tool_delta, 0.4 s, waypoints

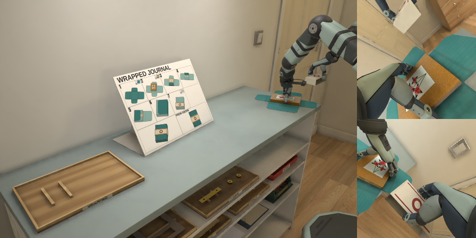R 747 420 1508, 0 100 0, -67 0 74, 44, tips 12 10 104, 17 71 105, 3 62 105, -10 65 102. L 586 524 1452, 1 100 0, -43 0 -90, 81, tips 13 24 96, 17 -101 97, 3 -102 97, -11 -103 94. Base. Camera 1397, 0 40 91, 100 0 0

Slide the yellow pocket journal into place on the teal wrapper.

R500500500500500500485t500506500i500498500m500497500r500499500 L501500499500498500500t500496501i500507504m500506503r500506504 B500500500
